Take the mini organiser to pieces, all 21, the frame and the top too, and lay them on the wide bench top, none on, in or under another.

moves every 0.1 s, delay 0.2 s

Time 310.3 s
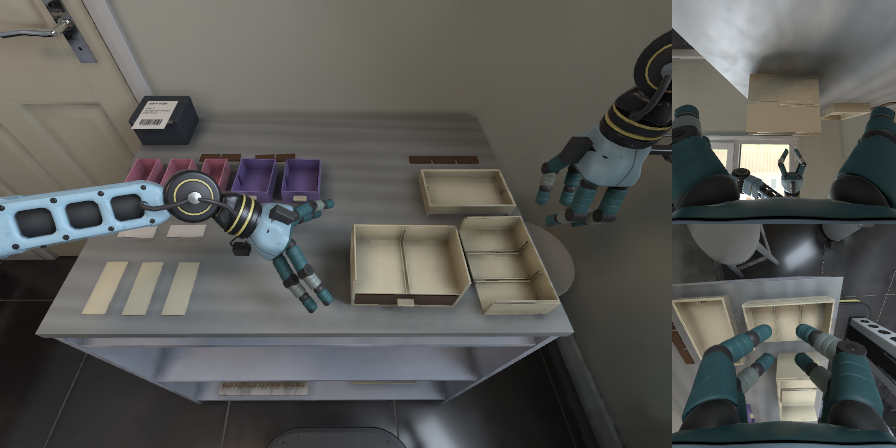C553 R580594327499600498498498400024t519480631i519520631m481520631r481480631e619554262 L494615321578562498502501600112t519593615i519408615m481408615r481593614e387562282 E500553

L513510499
L512508499
L508506499
hold
hold
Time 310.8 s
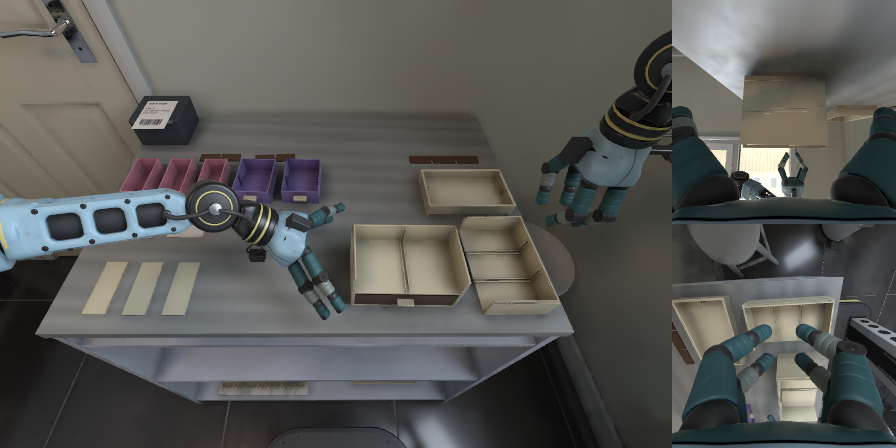C553 R580594327499600498498498400024t519480631i519520631m481520631r481480631e619554262 L499618321578562498502501600112t519592615i519407614m481406613r481594614e390563284 E500553

hold
L500499499
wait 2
L502501499
L504502499
L505503499
L506504499
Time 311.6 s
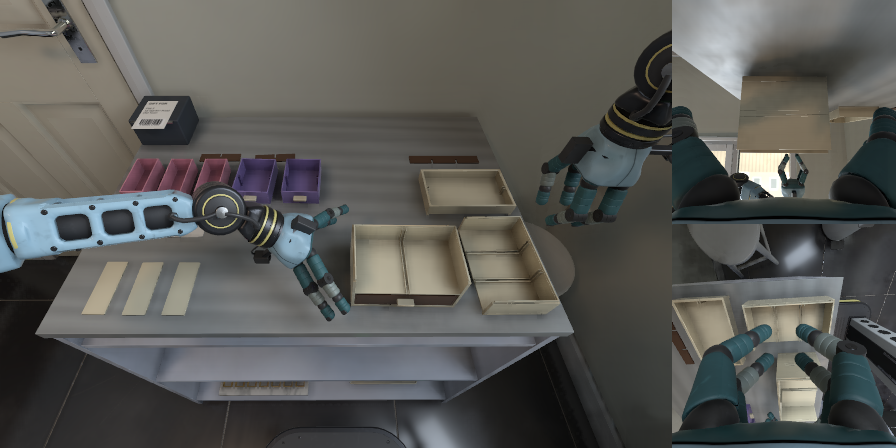C553 R580594327499600498498498400024t519480631i519520631m481520631r481480631e619554262 L500619320578562498502501600112t519592615i519407614m481406613r481593614e391564285 E500553

L506504499e507499506
L507504499
L506503500
L507503499
L506503499
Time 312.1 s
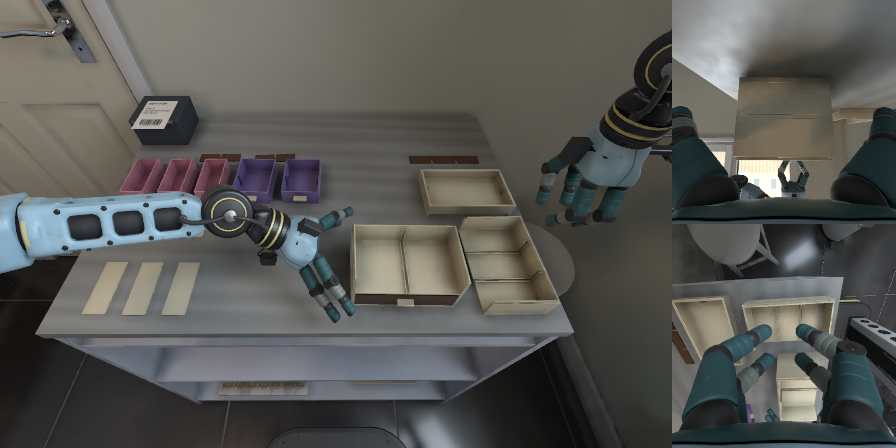C553 R580594327499600498498498400024t519480631i519520631m481520631r481480631e619554262 L503621321578562498502501600112t519592615i519407614m481406613r481593614e393564287 E500553

L506503499
L506503499
L507503499
L506502499
L504502499
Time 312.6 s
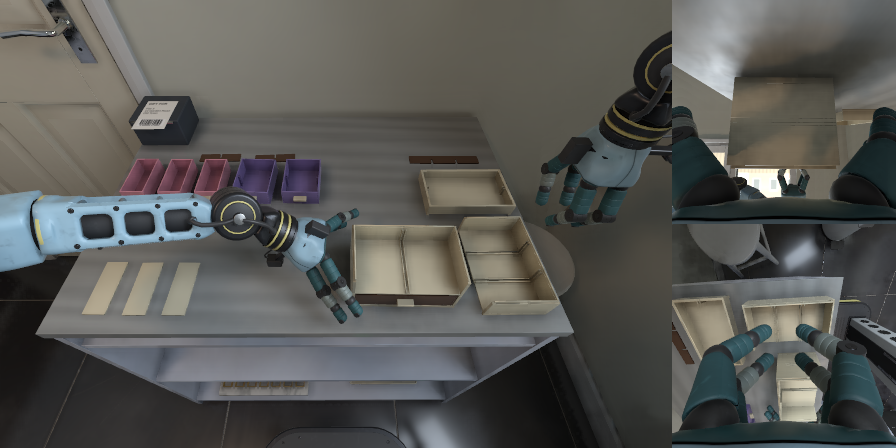C553 R580594327499600498498498400024t519480631i519520631m481520631r481480631e619554262 L505622321578562498502501600112t519592615i519407614m481406613r481593614e395564289 E500553

hold
hold
hold
Lt500496504i500503503
Lt500480513i500511509
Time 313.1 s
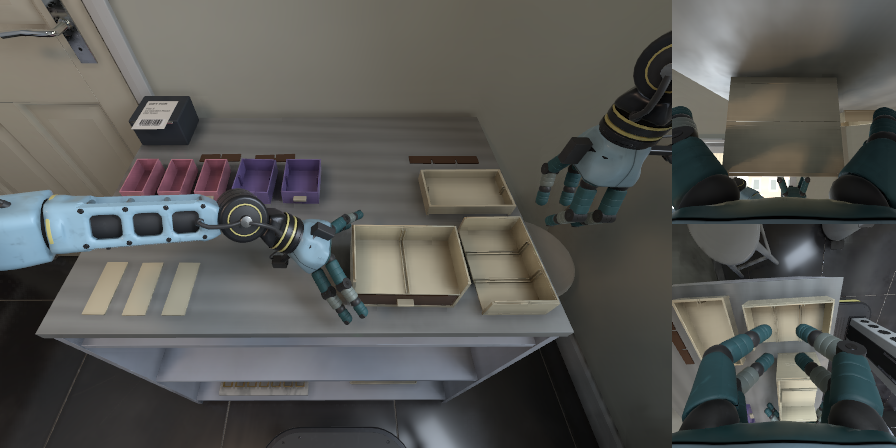C553 R580594327499600498498498400024t519480631i519520631m481520631r481480631e619554262 L507623321578562498502501600112t519592615i519407614m481406613r481593614e397565290 E500553

Lt500477515i500513510
Lt500476513i500513510
Lt500474509i500514508
Lt500473507i500514508
Lt500473505i500514507
Lt500473501i500515506
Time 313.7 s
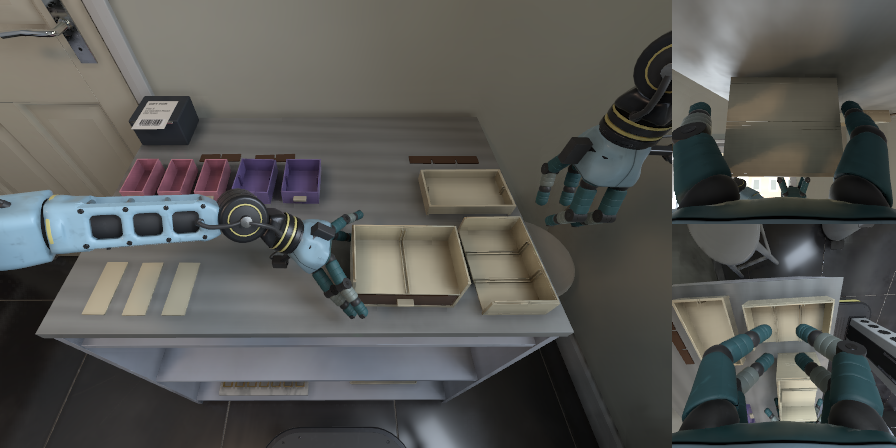C553 R580594327499600498498498400024t519480631i519520631m481520631r481480631e619554262 L507623321578562498502501600112t519564632i519421625m481406613r481593614e397565290 E500553

Lt500473499i500515506
Lt500473497
Lt500474494
Lt500475492
Lt500477490
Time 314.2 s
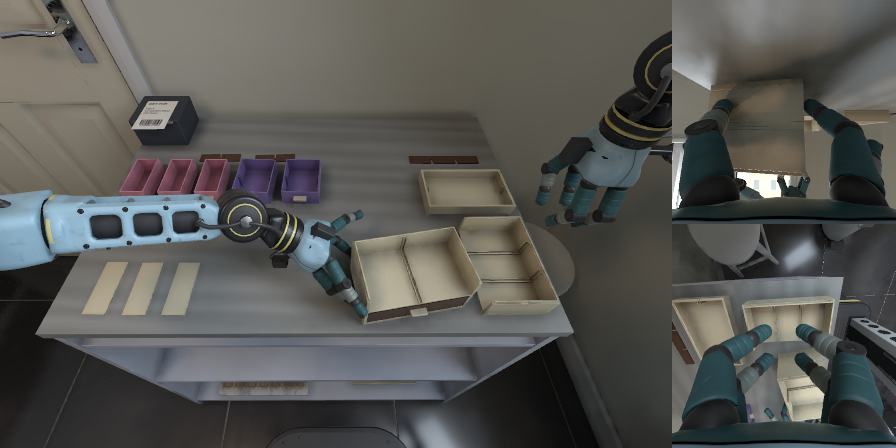C553 R580594327499600498498498400024t519480631i519520631m481520631r481480631e619554262 L507623321578562498502501600069t519525635i519439633m481406613r481593614e397565290 E500553

Lt500480490
Lt500488495
Lt500500503
Lt500516510
Lt500524511
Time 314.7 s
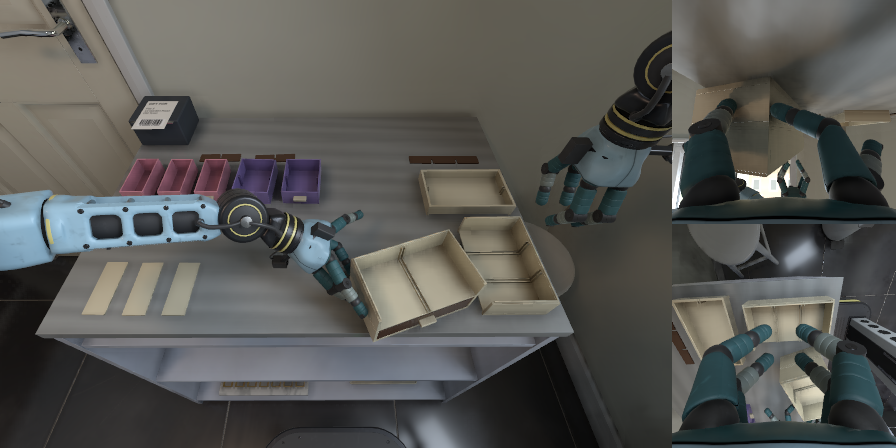C553 R580594326499600498498498400024t519480631i519520631m481520631r481480631e619554262 L507623321578562498502501600035t519493623i519442634m481406613r481593614e397565290 E500553

L499499499t500520506
L498498501t500505500
L496497502t500496498
L495497503t500494498
L494496502
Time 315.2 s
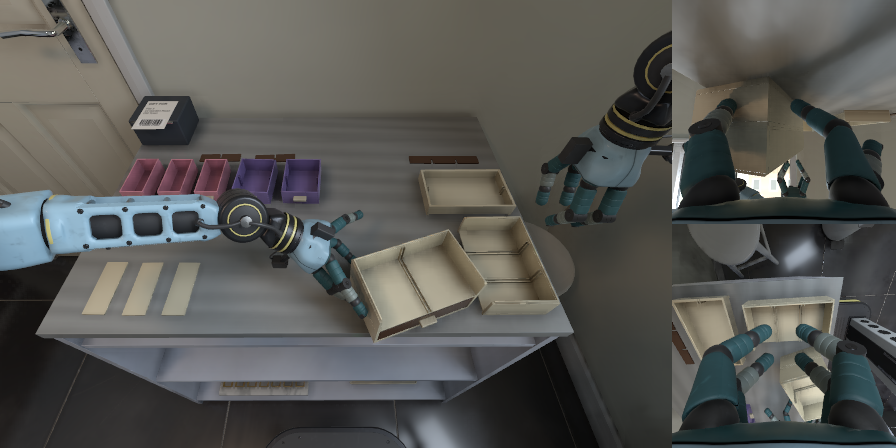C553 R580594327499600498498498400024t519480631i519520631m481520631r481480631e619554262 L507623321578562498502501600057t519515634i519442634m481406613r481593614e397565290 E500553

L493495502t500498499
L490493501
L486489500
L483486499
L481484499
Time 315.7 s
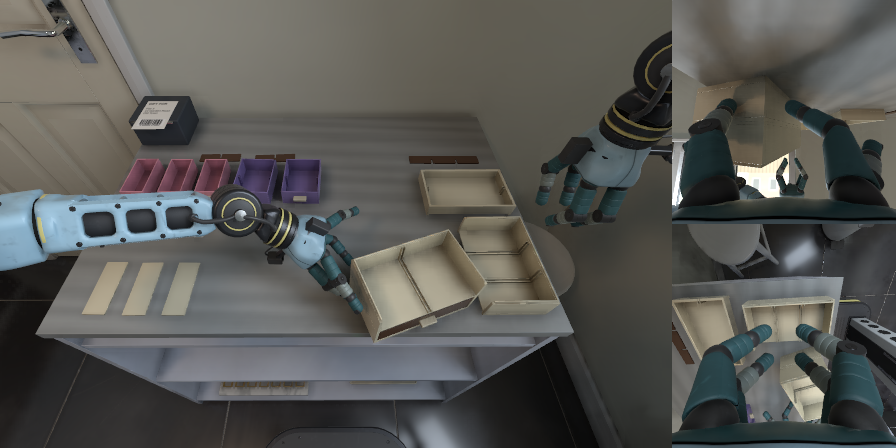C553 R580594327499600498498498400024t519480631i519520631m481520631r481480631e619554262 L505622322578562498501501600051t519508631i519442634m481406613r481593614e395564289 E500553

L480484499
L479484499
L481485499
L483486499
L487489499
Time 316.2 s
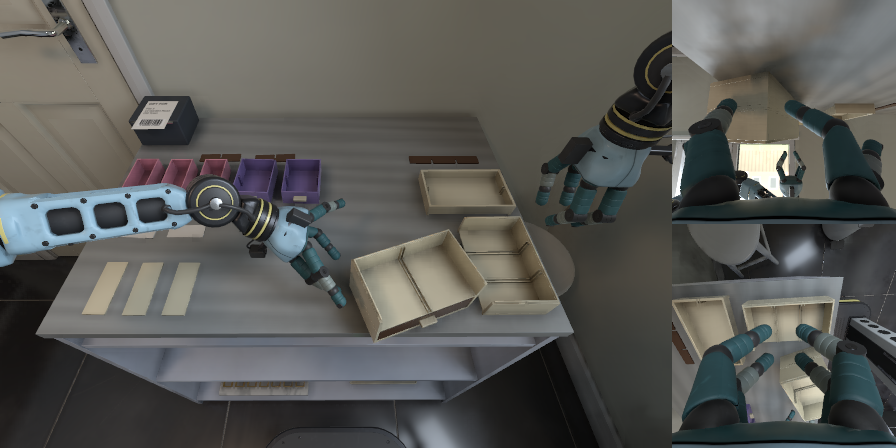C553 R580594327499600498498498400024t519480631i519520631m481520631r481480631e619554262 L498616322578562499501500600050t519508631i519442634m481406613r481593614e390562284 E500553

hold
L496496499
hold
L499499499
hold
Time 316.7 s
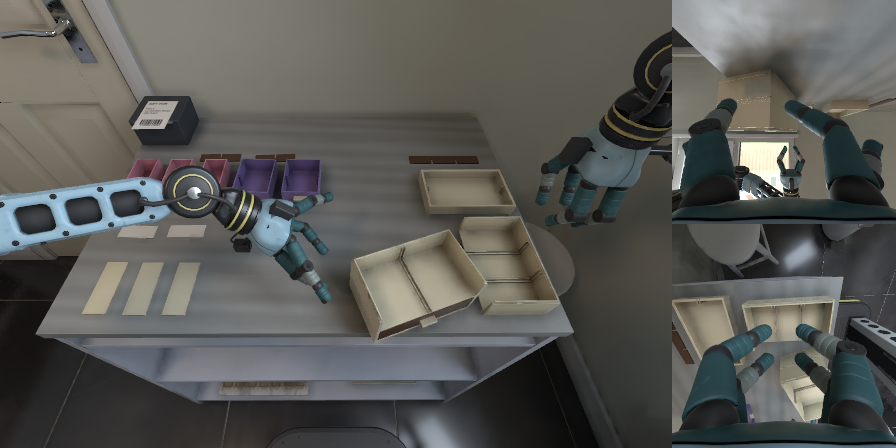C553 R580594327499600498498498400024t519480631i519520631m481520631r481480631e619554262 L493612322578562499501501600050t519508631i519442634m481406613r481593614e386561281 E500553

hold
R494500499500499500500t500501500i500497499m500497499r500503499
R488500498500497500500t500506498i500490497m500490497r500509497
R476500498500495500500t500502500i500496499m500496499r500504499
R464501497500493500500t500506498i500490497m500490497r500510497
R450501496500490500500t500498502i500504502m500504502r500496502
R439502496500487500500t500498501
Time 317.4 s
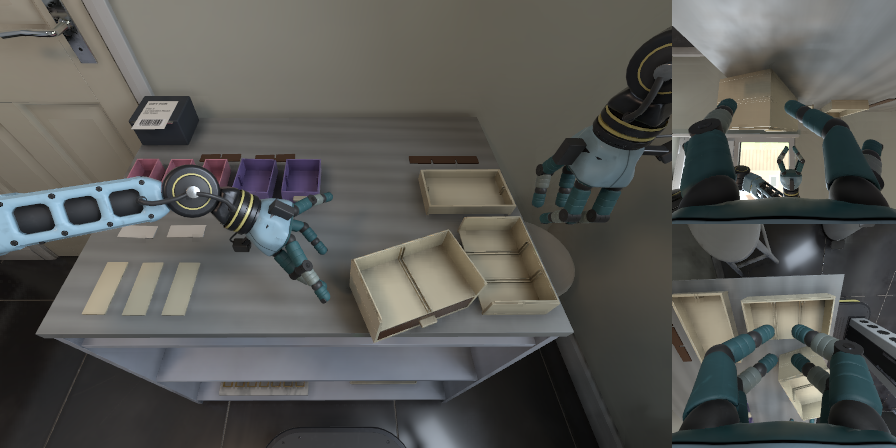C553 R578594326499600498500498400014t519483630i519514630m481515629r481486629e618554264 L493612322578562498502501600050t519508631i519442634m481406613r481593614e386561281 E500553

R431502495500486500500i500506502
R427503495500485500500
R426503495500484501500e466502543
R427503495500484501500
R434503494500485501500
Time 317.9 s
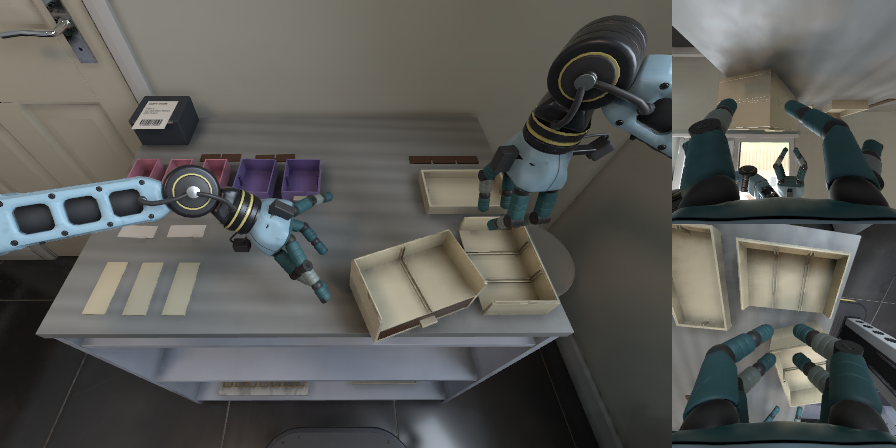C553 R555595325500600498516498401019t519482631i519518631m481518631r481482631e611556276 L493612322578562498502501600050t519508631i519442634m481406613r481593614e386561281 E500553

R442502493500487501500
R449504492500491501500
R453505490
R458508488
R463510488
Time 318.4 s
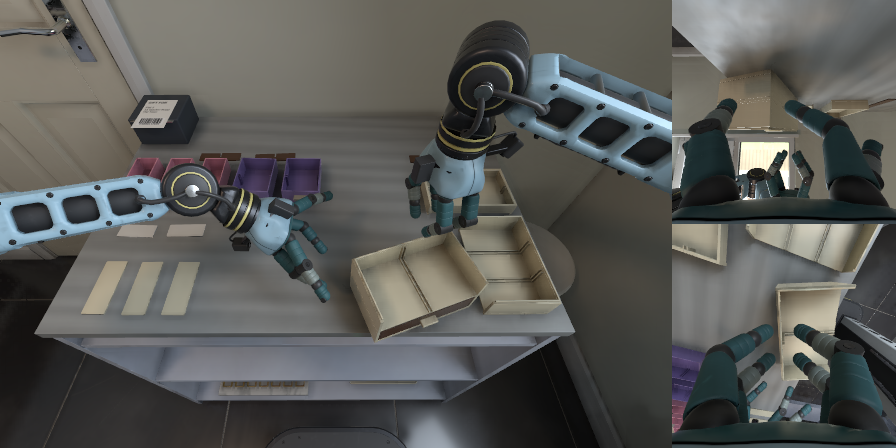C553 R531596323500600498534498406020t519482631i519518631m481518631r481482631e597556290 L493612322578562498502501600050t519508631i519442634m481406613r481593614e386560281 E500553

R473515490
R483519493
R492520495
R497518497
R499513498
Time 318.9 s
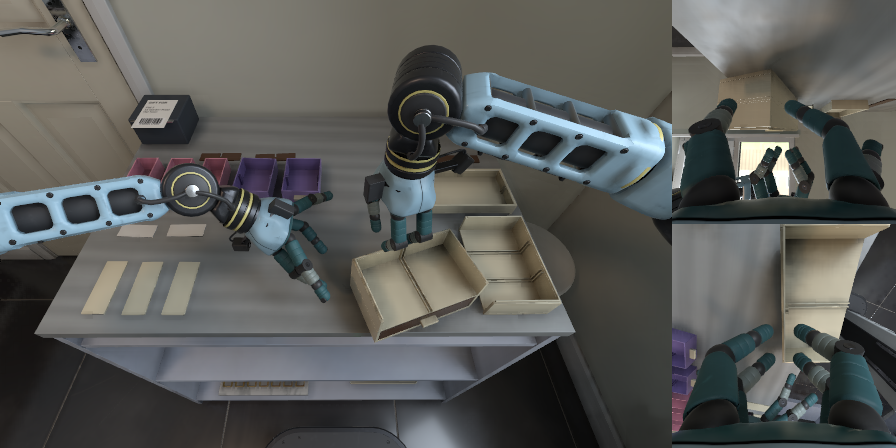C553 R517600320500600498536498407020t519482631i519518631m481518631r481482631e589558296 L493612322578562498502501600050t519508631i519442634m481406613r481593614e387560281 E500553

hold
hold
hold
hold
hold
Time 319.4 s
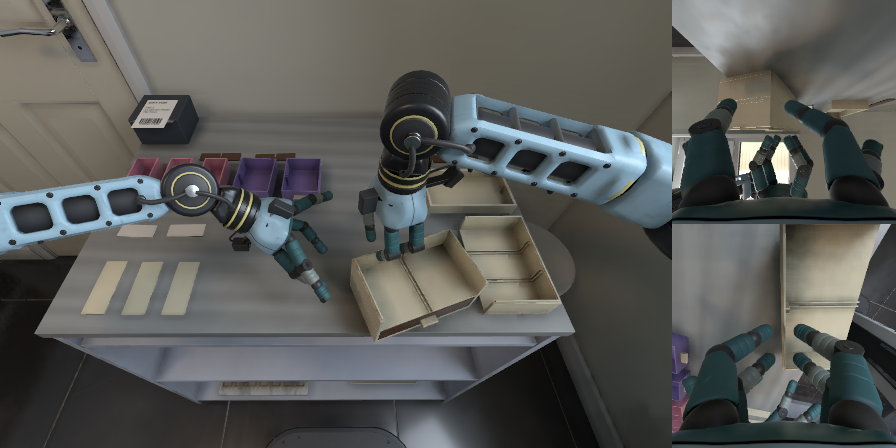C553 R516605319500600498536498407020t519482631i519518631m481518631r481482631e588560296 L493612322578562498502501600050t519508631i519442634m481406613r481593614e386560281 E500553

hold
hold
R501500499
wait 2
R501501499
R500503499
R500505499
R500507499
R500507499
R500508499
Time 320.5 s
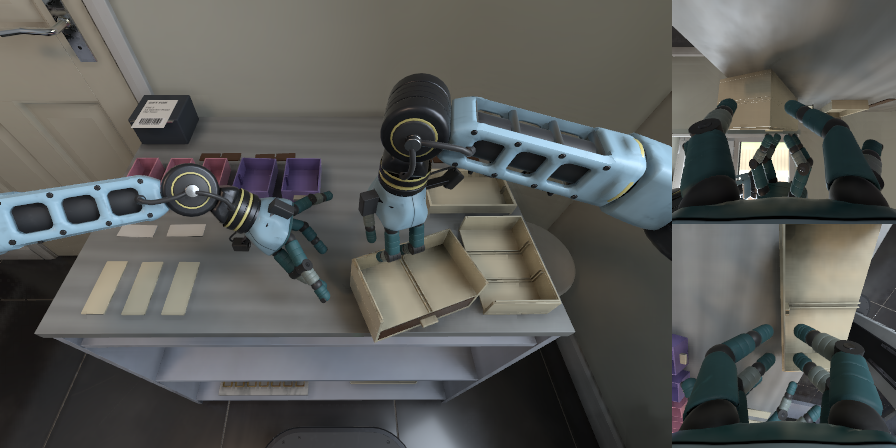C553 R517606319499600498536498407020t519482631i519518631m481518631r481482631e588560295 L493612322578562498502501600050t519508631i519442634m481406613r481593614e386560281 E500553

R500508499
R500508499
R500508499
R500507499
R500507499
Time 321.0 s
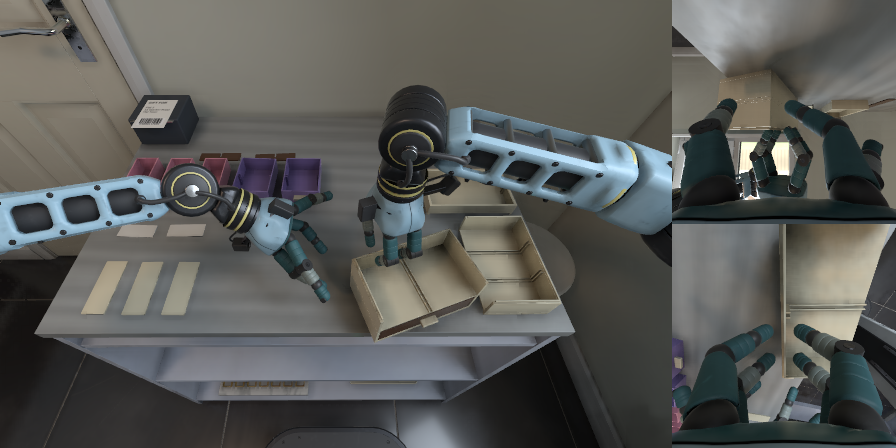C553 R516609319500600498536498407020t519482631i519518631m481518631r481482631e588562295 L493612322578562498502501600050t519508631i519442634m481406613r481593614e386560281 E500553

R500508499
R500508499
R500508498
R500508498
R500507498
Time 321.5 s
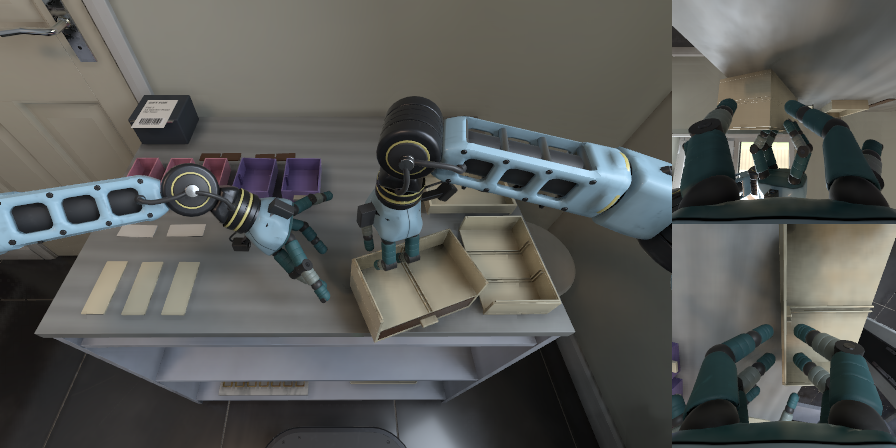C553 R516613320499600498536498407020t519482631i519518631m481518631r481482631e588563295 L493612322578562498502501600050t519508631i519442634m481406613r481593614e386560281 E500553

R500506499
hold
hold
hold
hold
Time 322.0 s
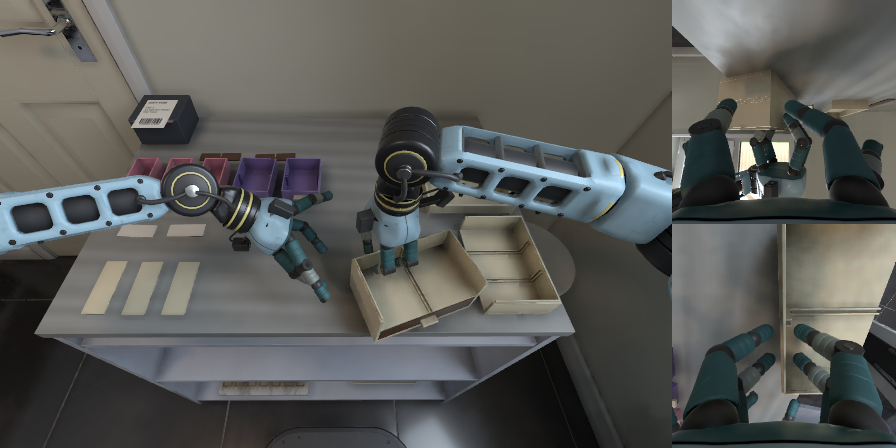C553 R516615319500600498536498407020t519482631i519518631m481518631r481482631e588564295 L493612322578562498502501600050t519508631i519442634m481406613r481593614e386560281 E500553

Rt500505500i500495500m500495500r500505500
hold
Rt500505500i500495500m500494500r500505500
Rt500505500i500495500m500494500r500505500
Rt500505500i500495500m500494500r500505500
Rt500505500i500495500m500494500r500505500
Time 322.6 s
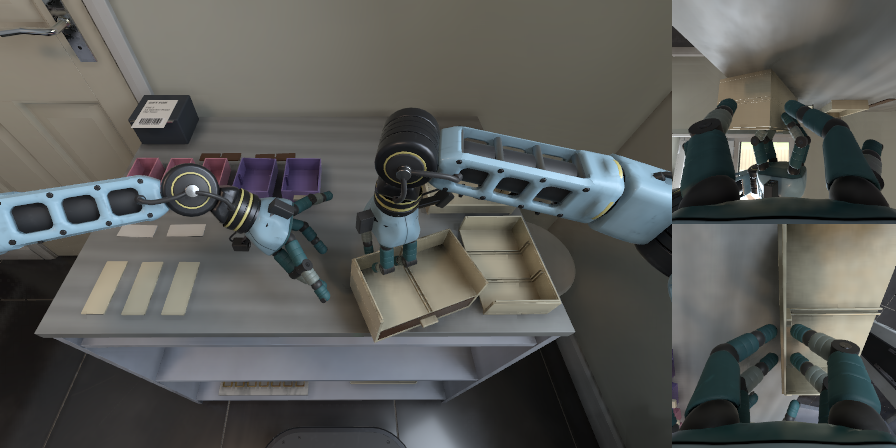C553 R516615319499600498536498407011t519486631i519514631m481514631r481486631e588564295 L493612322578562498502501600050t519508631i519442634m481406613r481593614e386560281 E500553

Rt500505500i500495500m500494500r500505500
Rt500499500i500495500m500497500r500501500
Rt500503499i500496498m500495498r500505498
Rt500511494i500484492m500483491r500517491
Rt500519490i500475484m500473483r500528483
Rt500521488i500471481m500470480r500531480
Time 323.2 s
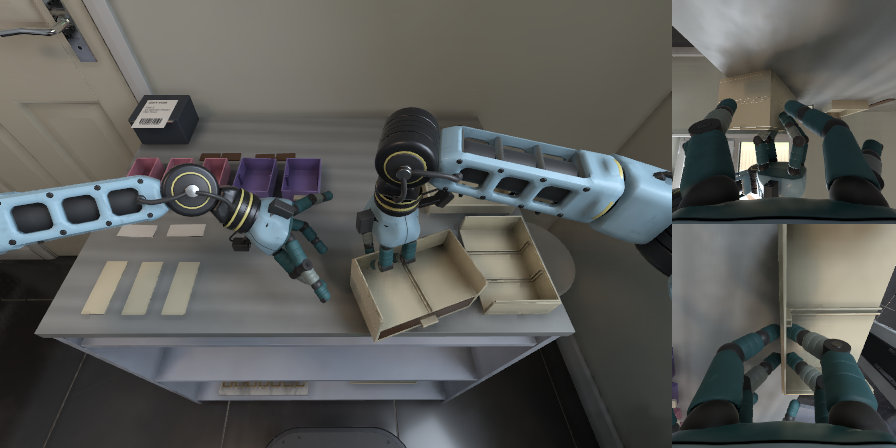C553 R516615319499600498536498407002t519490632i519508632m481508632r481490632e588564295 L493612322578562498502501600050t519508631i519442634m481406613r481593614e386560281 E500553

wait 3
R501499501501501500500
R502498503501503500500
R502498505501505500500
R502498506500506500500
R502498507500506500500
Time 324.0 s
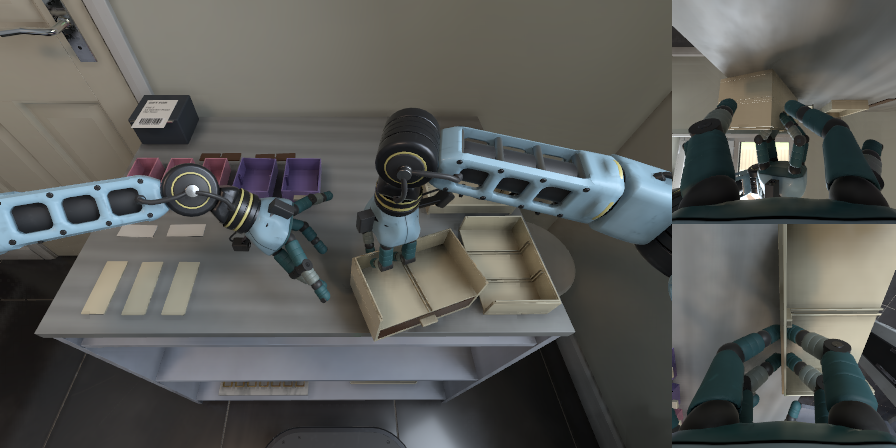C553 R516616320499600498535498406000t519492630i519507631m481507631r481492631e589564295 L493612322578562498502501600050t519508631i519442634m481406613r481593614e386560281 E500553

R501498507500506500500
R501498506500506500500
R501499506500506500500
R502499506500506500500
R502499507501506500500
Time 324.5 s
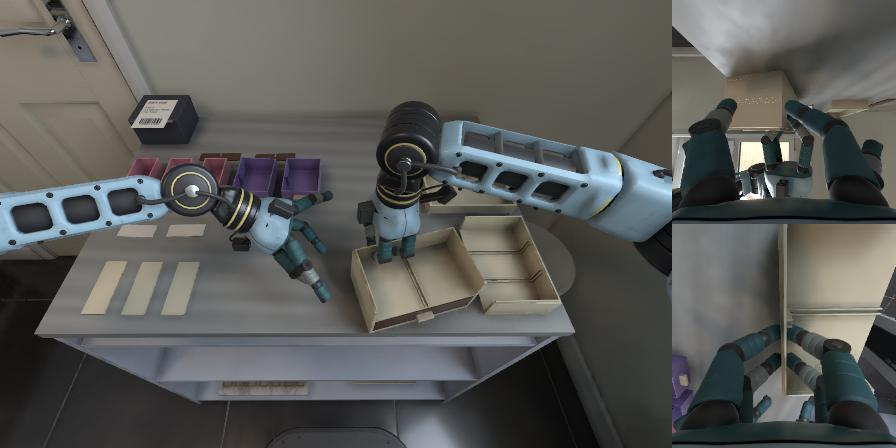C553 R517615323499600498527498404000t519492630i519507631m481507631r481492631e588564295 L493612322578562498502501600050t519508631i519442634m481406613r481593614e386560281 E500553

R502499507501507500500
R502499507501507499500
R501498507500507499500
R501498506500506500500
R501498507500506500500
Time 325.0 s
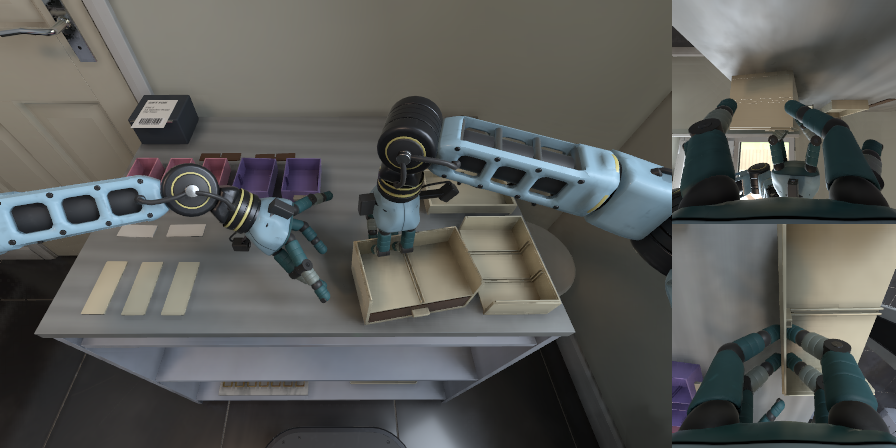C553 R518616326499600498518498402000t519492630i519507631m481507631r481492631e587564295 L493612322578562498502501600050t519508631i519442634m481406613r481593614e386560281 E500553

R502499507500506500500
R503499507500506500500
R503499507500506500500
R502498507501507500500
R501498506501506500500
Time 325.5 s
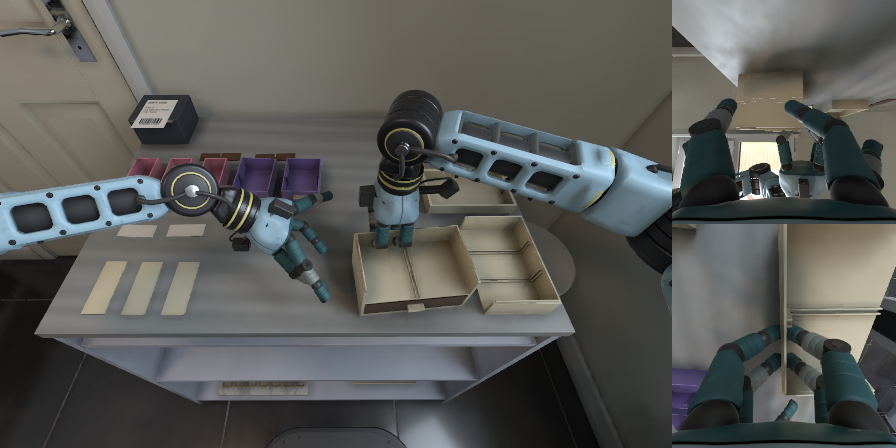C553 R518615329499600498511498401000t519492630i519507631m481507631r481492631e587564295 L493612322578562498502501600050t519508631i519442634m481406613r481593614e386560281 E500553

R501498506501506500500t500519490m500470480r500529481
R501498504500505500500
R501498503
hold
hold
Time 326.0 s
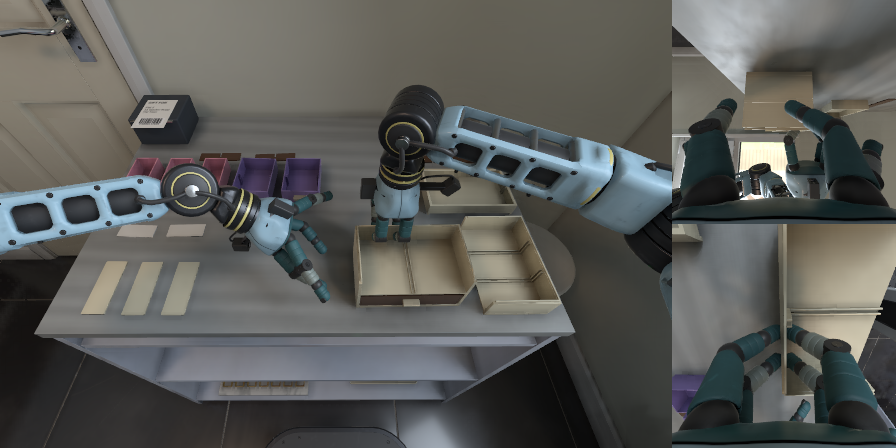C553 R519615331499600498503498400000t519492630i519507631m481507631r481492631e586564296 L493612322578562498502501600050t519508631i519442634m481406613r481593614e386560281 E500553

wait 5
R500498498
hold
hold
R500498499
hold
hold
Lt500512499i500493497
Lt500514500i500486494
Lt500526505i500486494
Lt500526503i500488495
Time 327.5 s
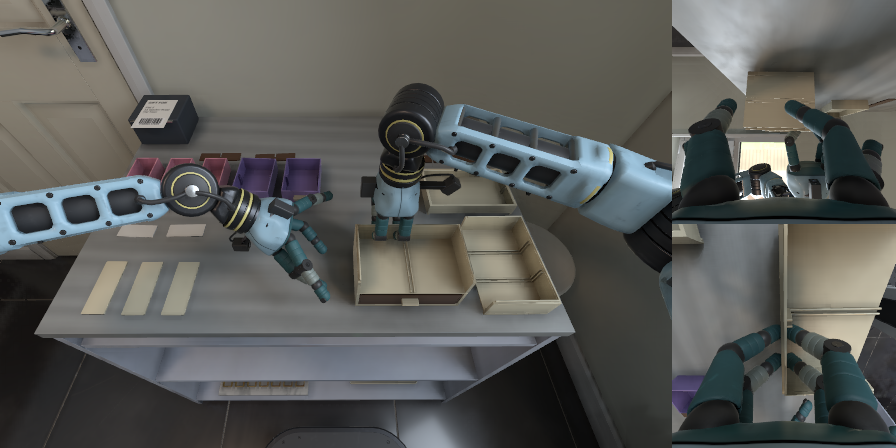C553 R519615332499600498502498400000t519492630i519507631m481507631r481492631e586564296 L493612322578562498502501600053t519510631i519441634m481406613r481593614e386560280 E500553

Lt500527501
Lt500527497i500496498
Lt500526495
Lt500520496
Lt500515496
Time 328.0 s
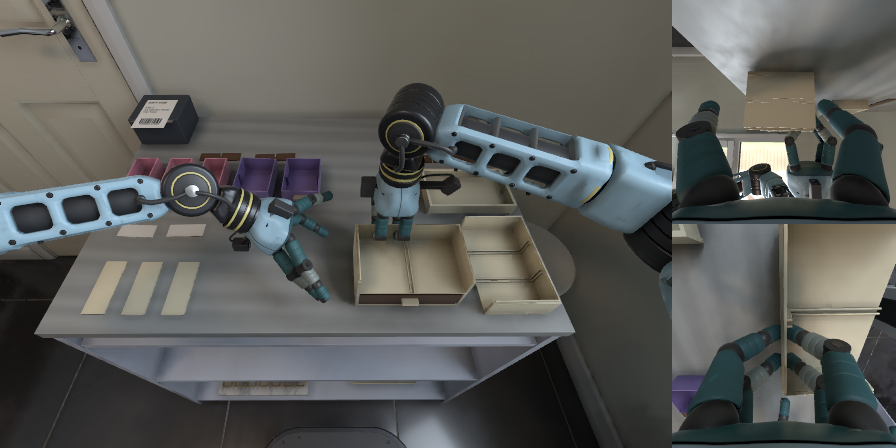C553 R519615332499600498502498400000t519492630i519507631m481507631r481492631e586564296 L493612322578562498502501600106t519548634i519426628m481406613r481593614e386560280 E500553

Lt500511497
Lt500509497
Lt500505498
hold
hold
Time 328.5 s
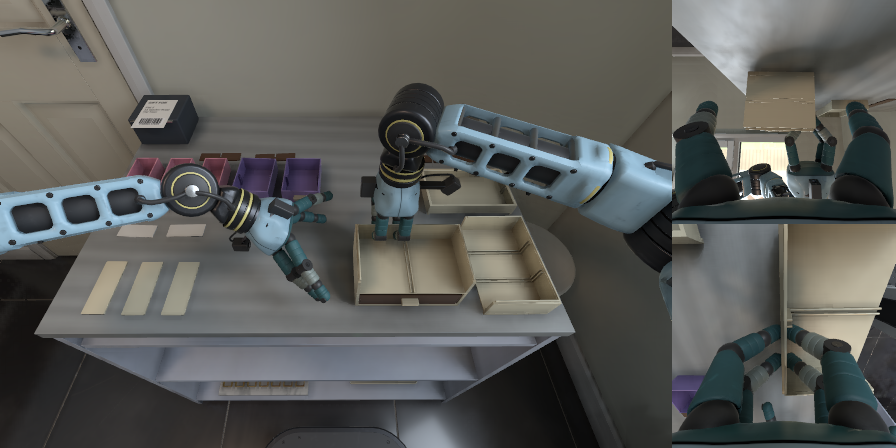C553 R519615332499600498502498400000t519492630i519507631m481507631r481492631e586564296 L493612322578562498502501600112t519573628i519425627m481406613r481593614e386560280 E500553

hold
hold
L501499499
hold
hold
L501500499
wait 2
L503502498
Rt500518491i500471481m500470479 L507505497
L511508496500499500500
L514510496
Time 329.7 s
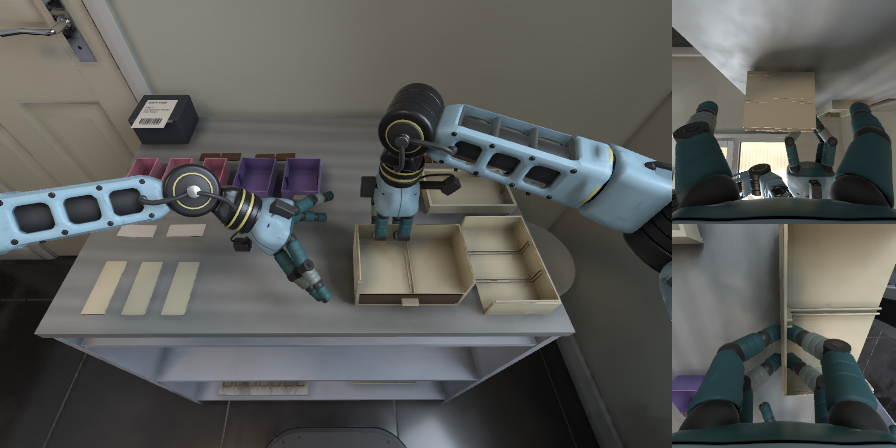C553 R519615332499600498502498400000t519492630i519507631m481507631r481492631e586564296 L494612322578562498502501600112t519575627i519425627m481406613r481593614e387560281 E500553

L516512496
L516512496
L515511495500499500500
L513509495
L509506496
